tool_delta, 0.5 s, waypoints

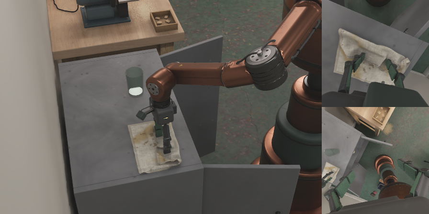R 166 851 1801, 0 100 0, 53 0 85, 138. L -26 1257 1226, 1 100 -1, 32 -1 -95, 81. Camera 2177, -2 67 75, 100 3 0

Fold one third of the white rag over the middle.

R500500500 L501510505500500500512
